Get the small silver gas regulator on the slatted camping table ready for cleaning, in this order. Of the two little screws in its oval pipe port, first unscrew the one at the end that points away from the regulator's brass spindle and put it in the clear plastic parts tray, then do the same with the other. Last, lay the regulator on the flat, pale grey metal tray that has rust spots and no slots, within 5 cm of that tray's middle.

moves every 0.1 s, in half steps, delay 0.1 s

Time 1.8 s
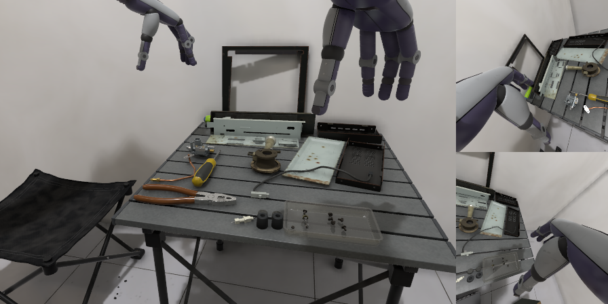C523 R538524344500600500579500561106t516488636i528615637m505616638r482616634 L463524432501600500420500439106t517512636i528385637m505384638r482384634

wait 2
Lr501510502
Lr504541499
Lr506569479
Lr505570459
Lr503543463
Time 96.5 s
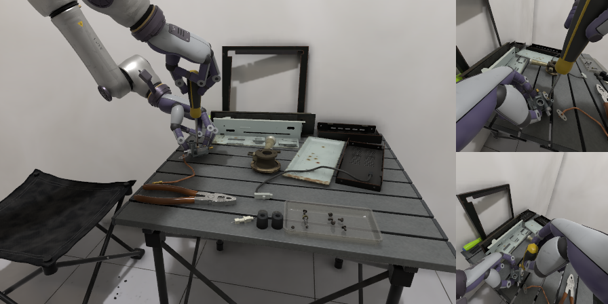C523 R481535411496590544599497514019t514533637i524569638m506567637r489528571 L478574425519579442405500469031t517471636i524427637m505421637r489472570

R503502506498410491500 Li501504499m499517494
R503502503500414492500 Li501504499m499517494
R501500504500420492500 Lt496479494i501504499m499517494
R501500504499430493500 Li501505499m499517494
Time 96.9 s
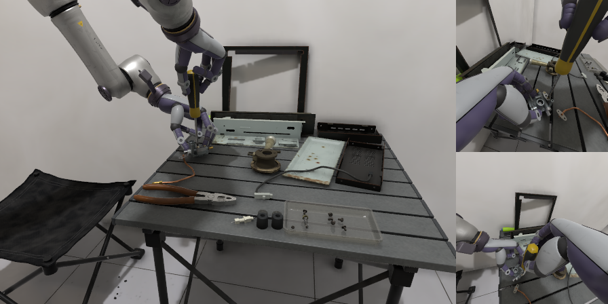C523 R480535412476592532567492574019t514533637i524569638m506567637r489528571 L478574425519579442405500469031t517471636i524427637m505421637r489472570

R503500503500438494500 Li501504499m499517494
R503500503502442496500 Li501504499m499517494
R501500501502448496500 Li501504499m499517494
R501500501502456496500 Li501504499m499517494
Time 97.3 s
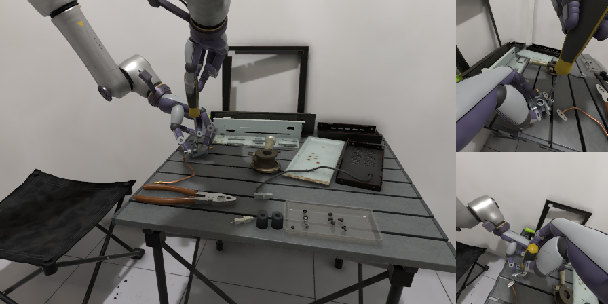C523 R480534412469594516523491597019t514533637i524569638m505567637r489528571 L478574425519579442405500469030t517471636i524427637m505421637r489472570

R500500503502460496500 Li501504499m499517493
R500500506500460497500 Li501504499m499517493
R501498504501462499500 Li501505500m499517494
R500498503501462499500 Li501505500m499517494
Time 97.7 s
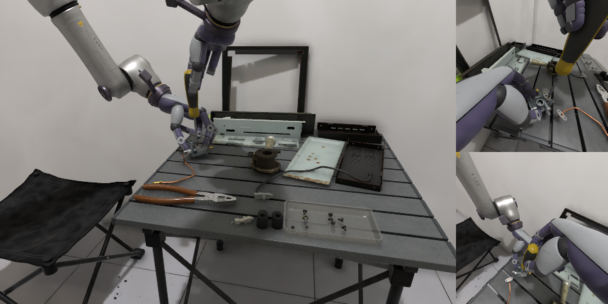C523 R479534412469595506491491599019t514533637i524569638m505567637r489528571 L478574425519579442405500469030t517471636i524427637m506421637r489472570

R498498504501460499500 Li501505499m499517493
R499500501500456497500 Lt496480494i501504499m499517494
R497502500499454496500 Lt496482495i501503499m499516494
R497502500499454496500 Lt496483495i501503499
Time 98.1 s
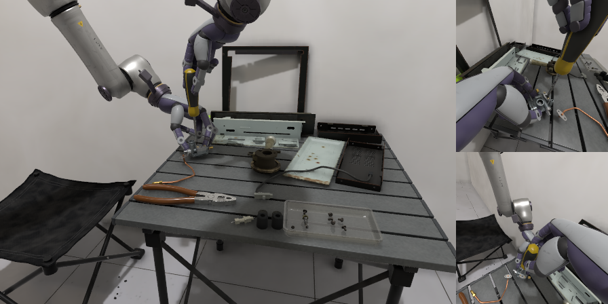C523 R479534412471596496461492592019t514533637i524569638m505567637r489528571 L478574425519579442405500469030t517471636i524427637m505421637r489472570

R500500500499460499500 Li501503499m499515494
R500500500499476499500 Li501503499
Lt496481495i501503500m499516495
Lt496479494i501504499m499516494
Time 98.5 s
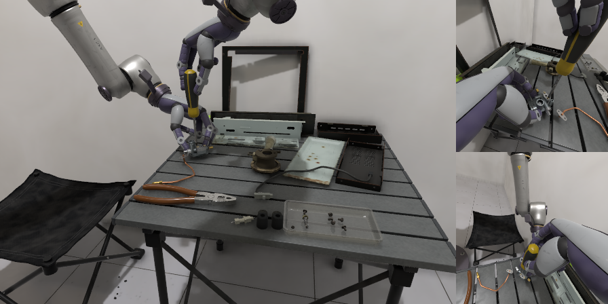C523 R479534412476596488437494577019t514533637i524569638m505567637r489528571 L478574425519579442405500469031t517471636i524427637m506422637r489472570

Li501505499m499517494
Li501505499m499517494
Lt496480494i501504499m499517494
R497500500 Li501504499m499517494
Li501504499m499516494
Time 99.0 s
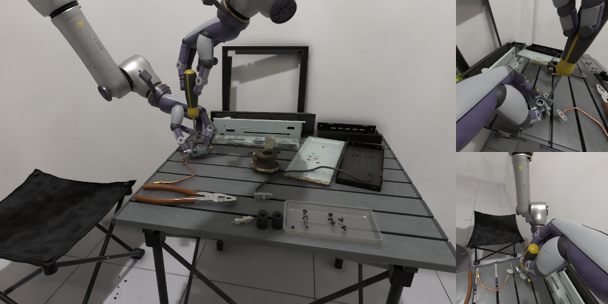C523 R479534412476596488437494577019t514533637i524569638m506567637r489528571 L478574425519579442405500469031t517471636i524427637m505421637r489472570

R500498500500498500500 Li501504499m499516494
Li501504499m499517494
Rt499516495i500492498m500492497 Li501504499m499517494
Li501504499m499517494
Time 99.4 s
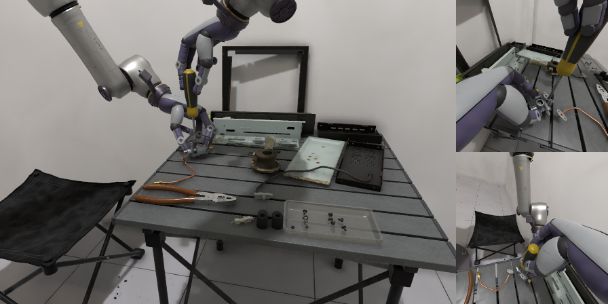C523 R479534412476596488436494577019t514533637i524569638m506567637r489528571 L478574425519579442405500469031t517471636i524427637m506421637r489472570

R500496500 Lt496479494i501504499m499517494
R500488500 Li501504499m499517494
R500482500501514501500 Li501505499m499517494
R503482500503540506500 Li501505499m499517494
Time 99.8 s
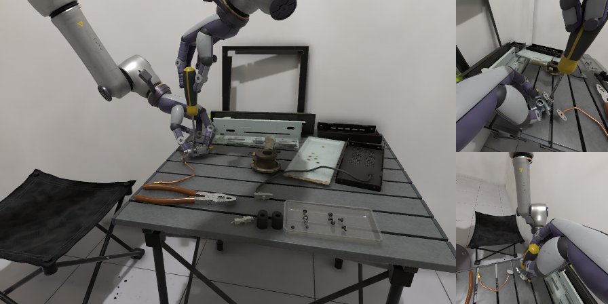C523 R479533412476596488437494577019t513533636i524569638m505567637r489528571 L478574425519579441405500469031t517471636i524427637m506421637r489472570

R504486499501552507500 Li501505499m499517494
R506494497500546506500 Li501505499m499517494
R501500499500540503500 Li501504499m499517494
R501502499500538503500 Li501504499m499517494
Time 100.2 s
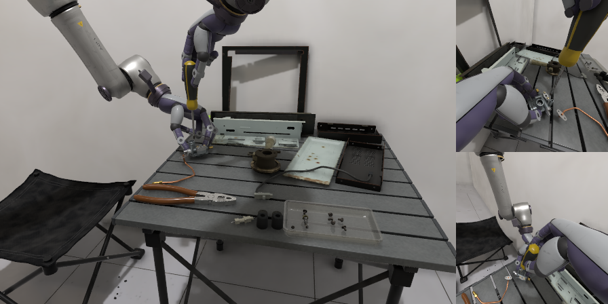C523 R479530412469595499467491594019t513533636i524569638m505567637r489528571 L478574425519579441405500469031t517471636i524427637m505421637r489472570

R502502496500538503500 Li501504499m499517494
R502502496500536503500 Li501504499m499517494
R502502496500536503500 Lt497479494i501505499m499517494
R501500499500536503500 Li501505499m499517494
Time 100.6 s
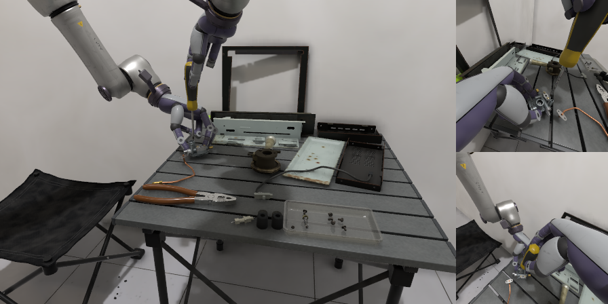C523 R479531412467594508495490599019t513533636i524569638m506567637r489528571 L478574425519579441405500469031t517471636i524427637m505421637r489472570

R500500500500538503500 Li501505499m499517494
R499500501500542503500 Li501505499m499517494
R499500501500546503500 Li501505499m499517494
R500500500501550504500 Li501505499m499517494
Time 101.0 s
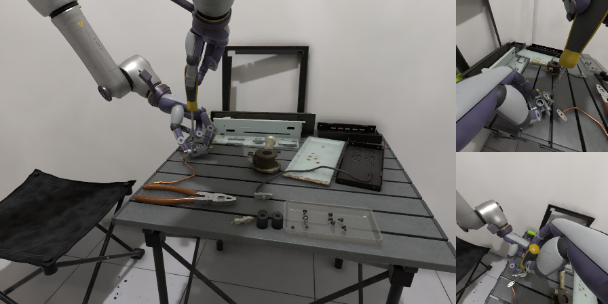C523 R479531411468593518526490596019t512533636i524569638m505568637r489528571 L478574425519579441405500469031t517471636i524427637m505421637r489472570

R500500500501556504500t502515495i500493497m500491496 Li501505499m499517494
R499500499501564504500 Li501504499m499517494
R499500501500570506500 Li501504499m499517494
R500500500501578507500 Li501504499m499517494
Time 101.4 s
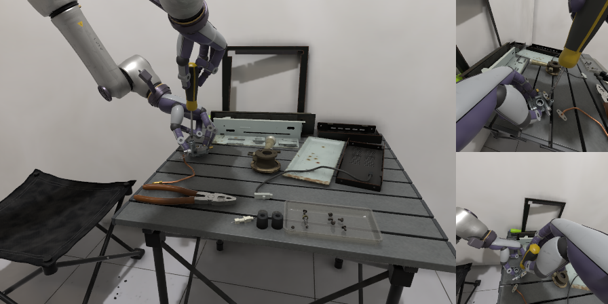C523 R480531411475591532566492575019t513533636i524569638m505567637r489528571 L478574425519579442405500469031t517471636i524427637m506421637r489472570

R499500501501582507500 Li501504499m499517493
R496502498501588507500 Li501504499m499517493
R494500500501594507500 Li501505499m499517493
R497500500501596510500 Li501505499m499517493
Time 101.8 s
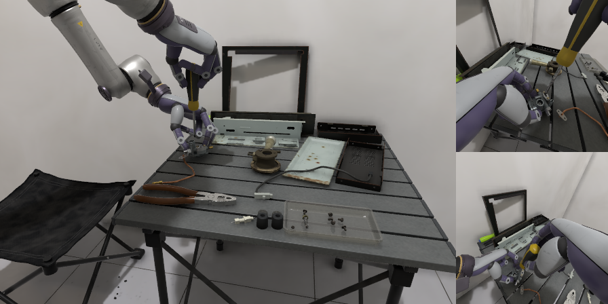C523 R480531410494590544598497520019t513533636i524569638m506567637r489528571 L478574425519579442405500469031t517471636i524427637m505421637r489472570

R494500503501598510500 Lt497478493i501505499m499517493
R494500503501600510500 Li501505499m499517493
R493500504501598510500 Li501505499
R496502504501588510500 Li501505499m499518494
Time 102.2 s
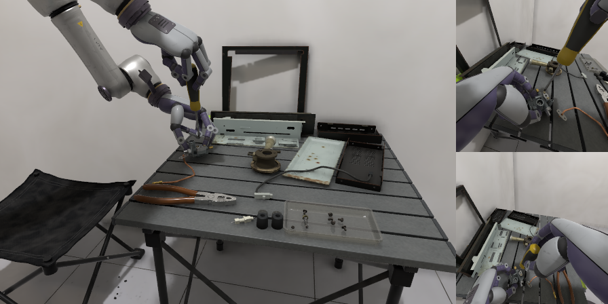C523 R480531410519590539586504449019t513533636i524569638m505567637r489528571 L478574425519579442405500469030t517471636i524427637m505421637r489472570

R496502501502568509500 Li501505499m499518494
R501502501501542504500 Li501505499m499518494
R501506501501520501500 Li501505499m499518493
R503510500 Lt497479494i501505499m499518493
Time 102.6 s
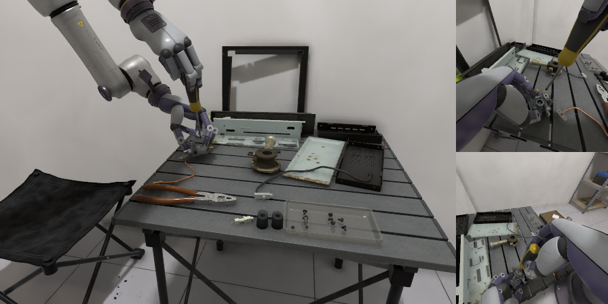C523 R479532410530591529555508417019t513533636i524569638m506567637r489528571 L478574425519579442405500469030t517471636i524427637m506421637r489472570

R501510501500500500500 Li501505499m499518493
R501508501 Li501505499m499518493
Lt497480494i501504499m499517493
Li501504499m499517493
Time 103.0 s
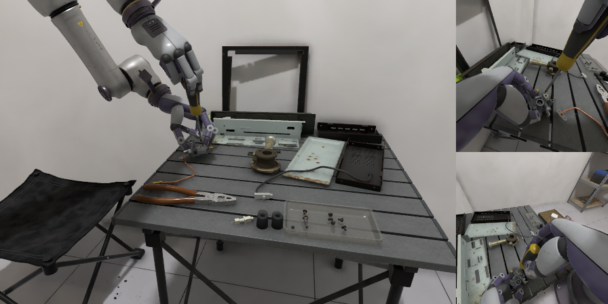C523 R479534410530591529555509417019t513533636i524569638m506567637r489528571 L478574425519579442405500469030t517471636i524427637m506421637r489472570

Li501504499
Li501504499
R501498504497500503500 Lt497479494i501505499m499517494
R508496509491500511500 Li501505499m499517493
R508494509490500512500 Li501505499m499517493
R501496501494498508500 Li501505499m499517493
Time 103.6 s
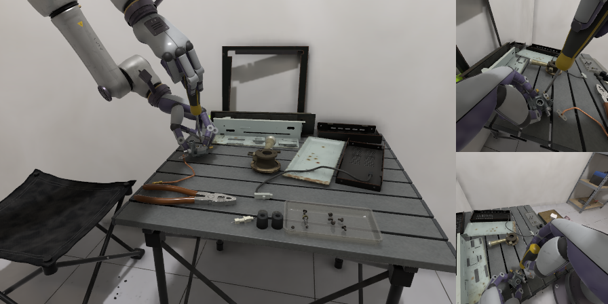C523 R480533411526593526554508416019t513533636i524569638m506567637r489528571 L478574425519579442405500469030t517471636i524427637m506421637r489472570

R496502496 Li501504499m499517494
R497508497500500500500 Li501504499m499517494
R499508499 Li501504499m499517494
R500504500 Li501504499m499517493
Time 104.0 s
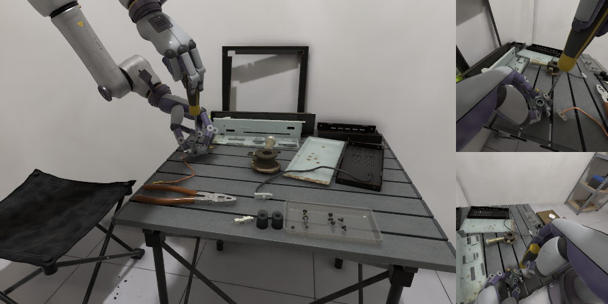C523 R479534411523594524555508417018t513533636i524569638m505567637r489528571 L478574425519579442405500469030t517471636i524427637m506421637r489472570

Li501504499m499517493
Li501504499m499517493
Li501505499m499517493
Li501505499m499518493
R499502499 Li501505499m499518493
R499506499 Li501505499m499518493
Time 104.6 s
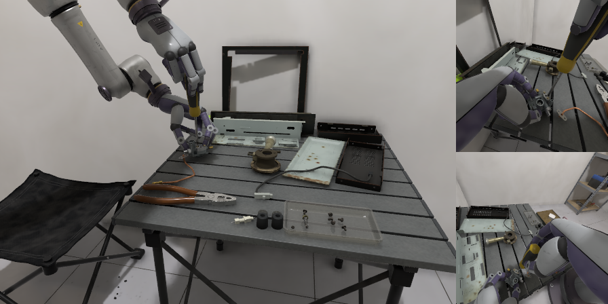C523 R479534410523594524555508417018t513533636i524569638m506567637r489528571 L478574425519579442405500469030t517471636i524427637m505421637r489472570

R499508499 Li501505499m499517493
R500508500 Li501505499m499517493
Li501505499m499517494
Li501505499m499517494
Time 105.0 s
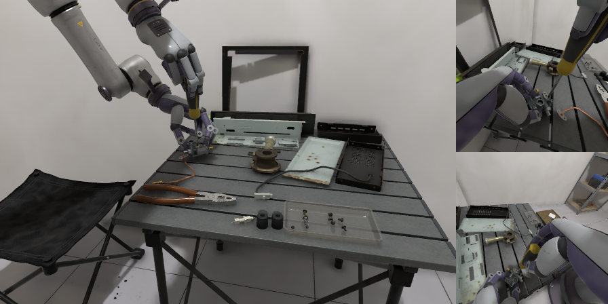C523 R479535410523594524554508416018t514533636i524569638m505567637r489528571 L478574425519579442405500469030t517471636i524427637m505422637r489472570

Li501505499m499517494
Li501504499m499517494
R500504500500492500500 Li501504499m499517494
R499504499500474497500 Lt496480494i501504499m499517494
R500504500499450493500 Li501504499m499517494
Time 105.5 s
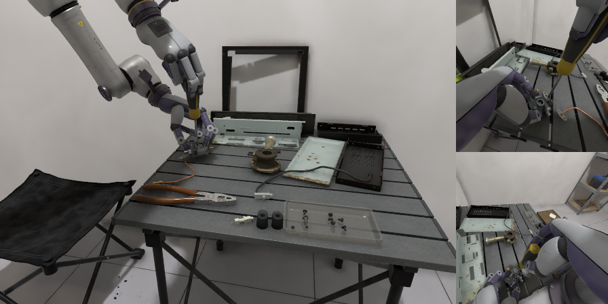C523 R479535410523594524556508418018t514533636i524569638m505567637r489528571 L478574425519579442405500469030t517471636i524427637m506421637r489472570

R503504500498426491500 Li501504499m499517494
R504502499498410491500 Li501504499m499517494
R507502499498402491500 Li501504499m499517494
R503502500498402489500 Li501504499m499517494
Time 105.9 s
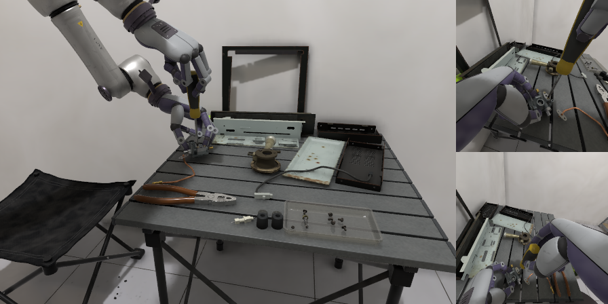C523 R480535411514593533590503456018t514533636i524569638m506566637r489528571 L478574425519579442405500469030t517471636i524427637m505421637r489472570

R500502500498402489500 Li501504499m499517494
R503500503496402490500 Li501504499m499517494
R504500504496402490500 Lt496479494i501504499m499517494
R503500503499404490500 Li501504499m499517494
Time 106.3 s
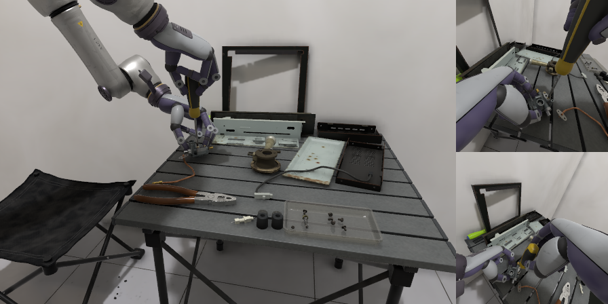C523 R480535411495594534596495529016t514534636i524569638m506564636r489528571 L478574425519579442405500469030t517471636i524427637m506421637r489472570

R503500500500410492500 Li501504499m499517494
R503500500500414492500 Li501505499m499517494
R501500504499424493500 Li501504499m499517494
R501500504499432493500 Li501504499m499517494
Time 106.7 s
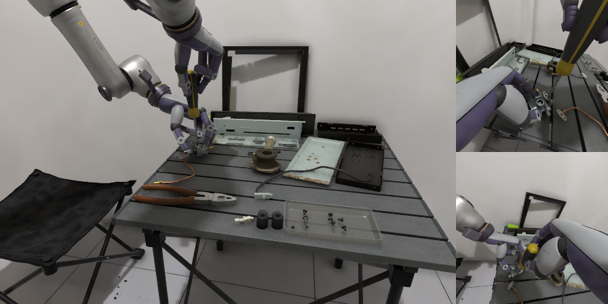C523 R480535411481595524554490583016t514534636i524569638m506564636r489528571 L478574425519579442405500469030t517471636i524427637m505421637r489472570

R503500503500438494500 Li501504499m499517494
R503502500502446496500 Li501505499m499517494
R501502501502452496500 Li501505499m499517494
R500500503502456496500 Li501505499m499517494
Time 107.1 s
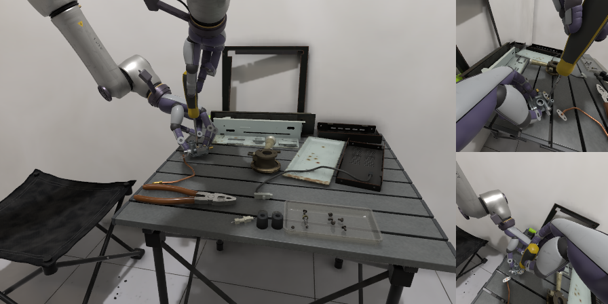C523 R480535411477597512509490599016t514534636i524569638m506564636r489528571 L478574425519579442405500469030t517471636i524427637m505421637r489472570

R501500504500460497500 Li501505499m499517494
R501500504501464499500 Li501504499m499517494
R501500504501464499500 Li501504499m499517494
R500500503501464499500 Li501504499m499517494
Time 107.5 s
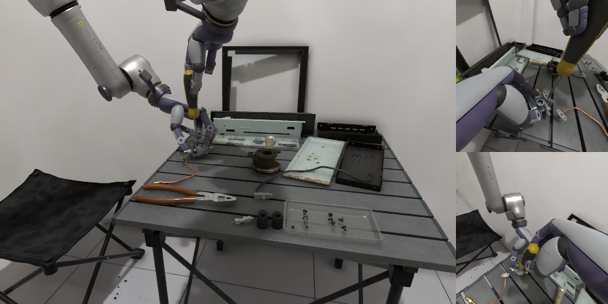C523 R479535412478597505478490597016t514534636i524569638m505564636r489528571 L478574425519579442405500469030t517471636i524427637m505421637r489472570

R497500503500464497500 Li501504499m499517494
R497500503500464497500 Li501504499m499517494
R500500503499462499500 Li501504499m499517494
R501502501499462499500 Li501504499m499517493
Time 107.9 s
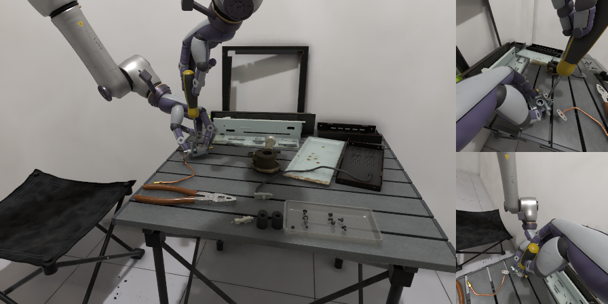C523 R479535412480598499452492587016t514534636i524569638m505564636r489528571 L478574425519579442405500469030t517471636i524427637m505421637r489472570

R500502500499474499500 Li501505499m499517493
Li501505499m499517493
Li501505499m499517493
Li501505499m499517494
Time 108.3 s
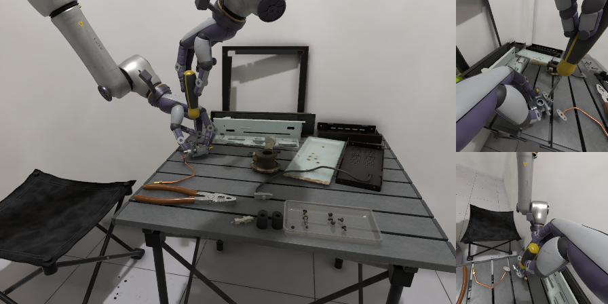C523 R479535411483598494436493577016t514534636i524569638m506564636r489528571 L478574425519579442405500469030t517471636i524427637m506422637r489472570

R501500501 Li501505499m499517494
R501492501 Li501505499m499517494
R501484499501504501500 Li501505499m499517494
R500480500503524503500t500514497i500492498m500495498 Li501504499m499517494
R500482500503546506500 Li501504499m499517494
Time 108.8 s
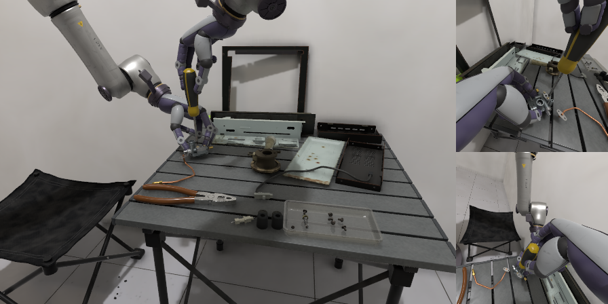C523 R479533412482598495438493578016t514534636i524569638m506564636r489528571 L478574425519579442405500469030t517471636i524427637m506421637r489472570

R503488500500550506500 Li501504499m499517494
R504498496498542504500 Li501504499m499517494
R502502496500536503500 Li501504499m499517494
R502502496500536503500 Li501504499m499517494
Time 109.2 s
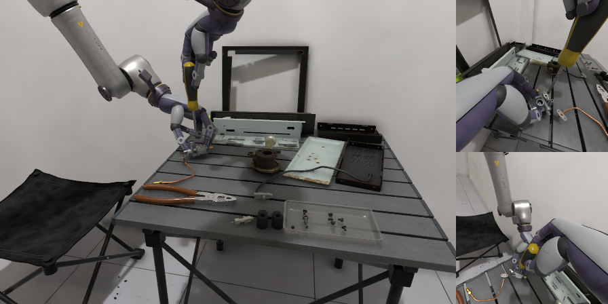C523 R479531412477597502467490594016t513534636i524569638m506564636r489528571 L478574425519579441405500469030t517471636i524427637m505421637r489472570

R500500497500536503500 Li501504499m499517493
R500500497500538503500 Li501505499m499517493
R499500501499538501500 Li501505500m499517494
R499500501499538501500 Li501505499m499517493
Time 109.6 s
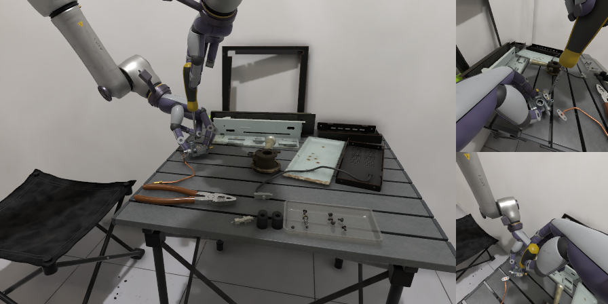C523 R480531411475596510495489599016t513534636i524569638m506564636r489528571 L478574425519579441405500469030t517471636i524427637m505421637r489472570

R500500500500542503500 Lt497478494i501505499m499518494
R500498500501548504500 Lt496480494i501504499m499517494
R499498501501552504500 Li501504499m499516494
R499500499501558504500 Lt496481495i501503499m499516494
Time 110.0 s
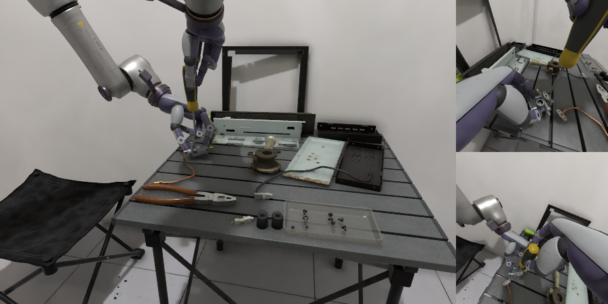C523 R480531411476596518527489596016t513534636i524569638m505564636r489528571 L478574425519579441405500469030t517471636i524427637m506421637r489472570

R500500500500564506500 Lt496482495i501503499m499516494
R497500500500570506500 Li501503499m499516494
R496500501500578506500 Li501503499m499516494
R499500501500586508500 Lt496480494i501504499m499516494
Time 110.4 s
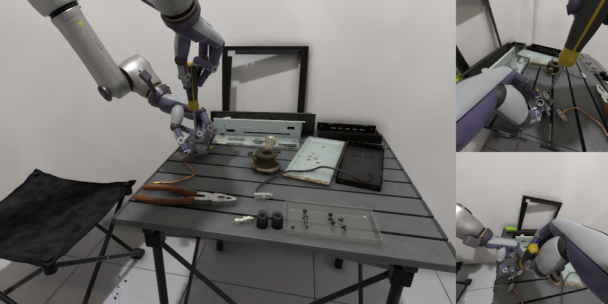C523 R480531411483594529569491572016t513535636i524569638m506564636r489528571 L478574425519579441405500469031t517471636i524427637m506421637r489472570

R496502501500592508500 Lt497479494i501505500m499517494
R497500500500596508500 Lt497478493i501505499m499517493
R496502498501600510500 Li501505499m499517493
R496502501501600510500 Lt497479494i501504499m499517494
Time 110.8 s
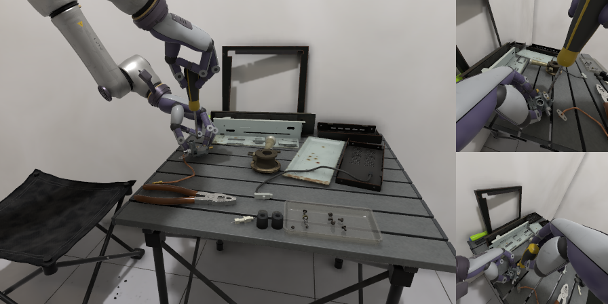C523 R480531411499593536599497511016t513535636i524569638m506564636r489528571 L478574425519579442405500469030t517471636i524427637m506421637r489472570

R494500503501602510500 Lt496480494i501504499m499516494
R494500503502600511500 Li501504499m499516494
R494502503501588510500 Li501504499m499516494
R497502503500568508500 Lt496481495i501504499m499516494
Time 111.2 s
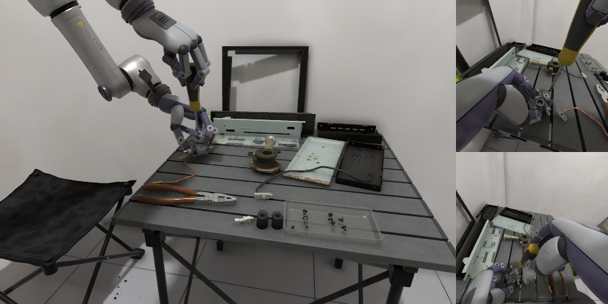C523 R479531410517594531580505440016t513535636i524569638m506564636r489528571 L478574425519579442405500469030t517471636i524427637m506421637r489472570

R499502501501542504500 Li501504499m499516494
R501506501501518501500 Li501504499m499516494
R501510501 Li501504499m499516494
R503510500 Lt497480494i501504499m499516494
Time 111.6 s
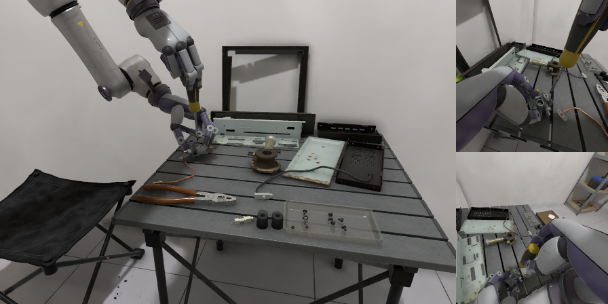C523 R479532410523594523554507416015t513535636i524569638m505564636r489528571 L478574425519579442405500469031t517471636i524427637m505422637r489472570

R500508500t501514496i500491498m500496499 Li501504499m499516494
R500504500 Li501504499m499516494
Li501504499m499517494
Lt497479494i501504499m499517494
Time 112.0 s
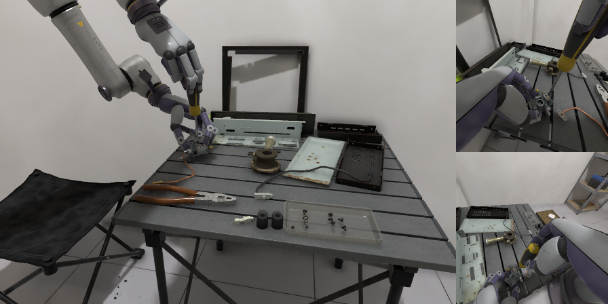C523 R479534410523594524554507416016t513535636i524569638m505565637r489528571 L478574425519579442405500469031t517471636i524427637m506421637r489472570

Li501504499m499517494
R500502500 Li501505500m499517494
R497504497 Li501505500m499517494
Li501504499m499517494
Lt497480495i501504499m499517494
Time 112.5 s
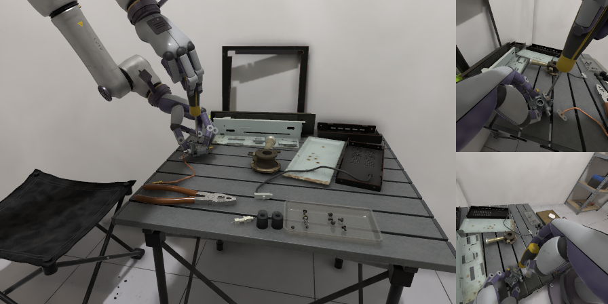C523 R479534410523594524554508416016t513535636i524569638m506565637r489528571 L478574425519579442405500469030t517471636i524427637m505421637r489472570

Lt496482495i501503499m499516494
Lt496483495i501503499
Li501503499m499515495
R499502499 Li501502500m499515495
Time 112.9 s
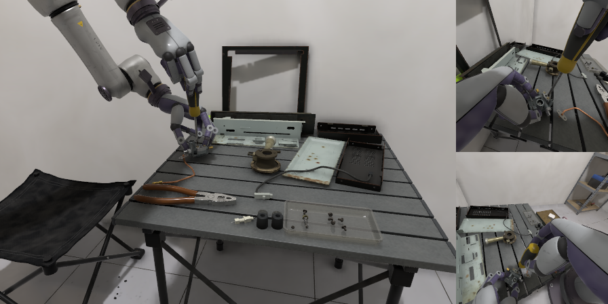C523 R478534410523594524554508416016t513535636i524569638m506565637r489528571 L478574425519579442405500469031t517471636i524427637m506421637r489472570

Lt497482495i501503500m499515495
Lt497480494i501504499m499516494
Li501504499m499516494
R499500499t502513496i500490497 Lt497481495i501504499m499516494
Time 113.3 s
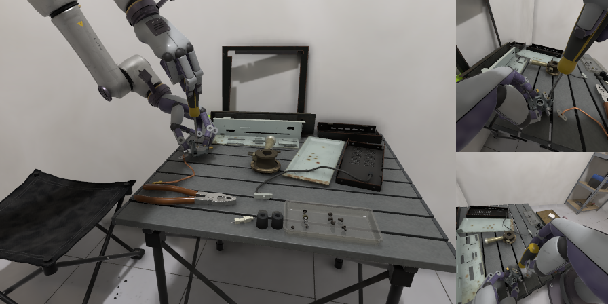C523 R478535410523594524555508416016t513535636i524569638m506565637r489528571 L478574425519579442405500469031t517471636i524427637m506421637r489472570

Li501504499m499516494
Li501504499m499516494
R500500503 Li501504499m499516494
R500502503 Li501504499m499516494
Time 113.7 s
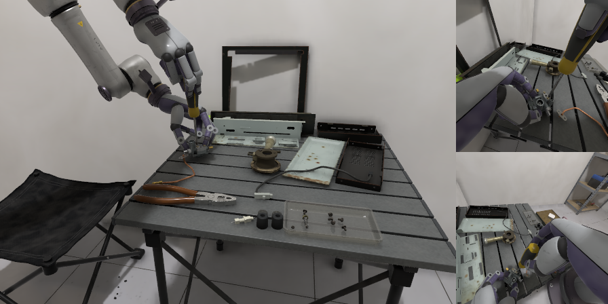C523 R478535410523594524555507417016t514535636i524569638m506565637r489528571 L478574425519579442405500469031t517471636i524427637m506421637r489472570

R500504500 Li501504499m499516494
R500508500 Li501504499m499516494
R500508500 Li501504499m499516494
Li501504499m499516494
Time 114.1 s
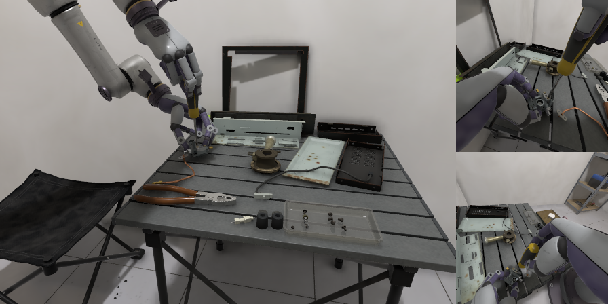C523 R478535410523594524554507416015t514535636i524569638m506564637r489528571 L478574425519579442405500469031t517471636i524427637m506421637r489472570

Li501504499m499516494
Li501504499m499516494
Li501504499m499516494
R500502500 Li501504499m499516494
R500496500 Li501504499m499516494
R500494500 Lt496480494i501504499m499516494
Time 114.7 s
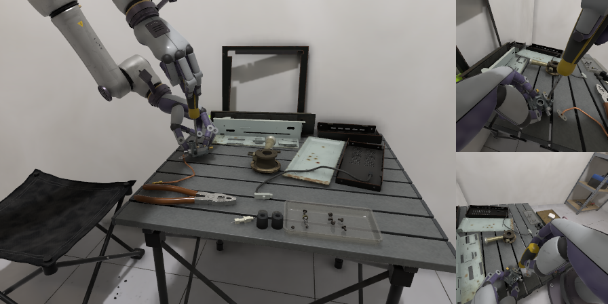C523 R478535410523594524554507416015t514535636i524569638m505564637r489528571 L478574425519579442405500469031t517471636i524427637m506421637r489472570

R500494500 Li501504499m499516494
R501498499 Li501504499m499516494
Li501504499m499517494
R500502500 Lt497479494i501504499m499517494
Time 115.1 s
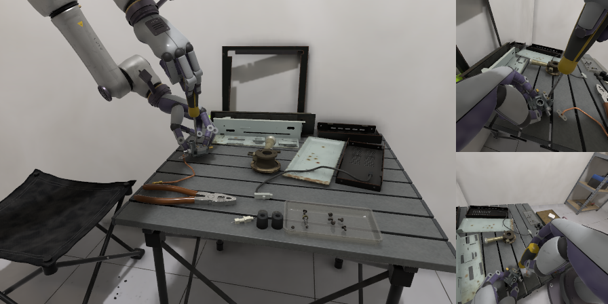C523 R478535410523594524555507417015t514535636i524569638m506564637r489528571 L478574425519579442405500469031t517471636i524427637m506421637r489472570

Li501505499m499517494
Li501505499m499517494
Li501505499m499517494
Li501505499m499517494
Li501504499m499517494
Li501504499m499517494
R503504500 Li501504499m499517494
R503508500 Li501504499m499517494
